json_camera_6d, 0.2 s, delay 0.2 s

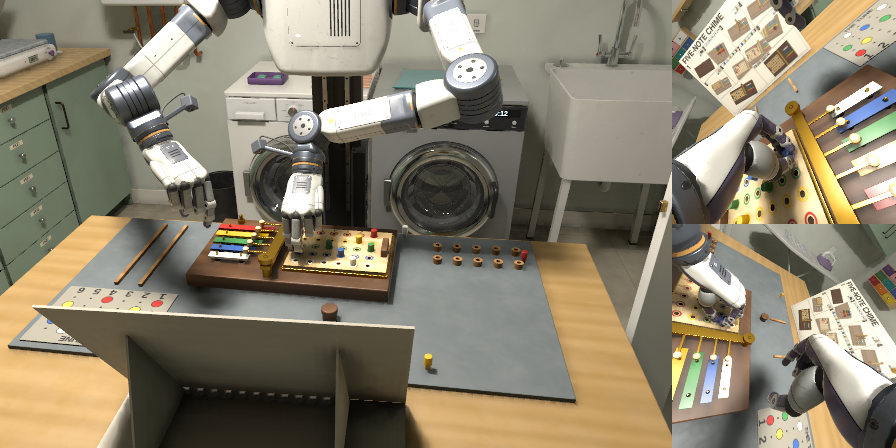R -250 -15 1012, 2 88 48, 78 29 -56, 30, tips 15 16 124, 15 77 125, 6 44 74, -10 40 66, -22 39 59. L -77 39 1117, 2 90 44, 14 -44 89, 3, tips 15 -36 124, 24 -52 125, 6 -56 125, -10 -42 57, -22 -42 51. Base. Camera 1490, -2 -88 -48
{"right": {"position": [-0.250, -0.015, 1.012], "rotation": [0.631, -0.386, 0.673, 0.775, 0.287, -0.563], "gripper": 0.030, "thumb": [0.015, 0.016, 0.124], "index": [0.015, 0.077, 0.125], "middle": [0.006, 0.044, 0.074], "ring": [-0.010, 0.040, 0.066], "little": [-0.022, 0.039, 0.059]}, "left": {"position": [-0.077, 0.039, 1.117], "rotation": [-0.990, -0.043, 0.137, 0.142, -0.442, 0.886], "gripper": 0.003, "thumb": [0.015, -0.036, 0.124], "index": [0.024, -0.052, 0.125], "middle": [0.006, -0.056, 0.125], "ring": [-0.010, -0.042, 0.057], "little": [-0.022, -0.042, 0.051]}, "base": [0.000, 0.000, 0.000]}

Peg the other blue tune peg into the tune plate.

{"right": {"position": [-0.250, -0.015, 1.012], "rotation": [0.631, -0.387, 0.673, 0.775, 0.287, -0.563], "gripper": 0.030, "thumb": [0.016, 0.016, 0.124], "index": [0.015, 0.078, 0.125], "middle": [0.006, 0.043, 0.073], "ring": [-0.010, 0.040, 0.066], "little": [-0.021, 0.039, 0.059]}, "left": {"position": [-0.076, 0.043, 1.119], "rotation": [-0.990, -0.044, 0.137, 0.142, -0.442, 0.886], "gripper": 0.000, "thumb": [0.015, -0.046, 0.121], "index": [0.023, -0.047, 0.124], "middle": [0.006, -0.050, 0.122], "ring": [-0.010, -0.042, 0.057], "little": [-0.022, -0.042, 0.051]}, "base": [0.000, 0.000, -0.001]}
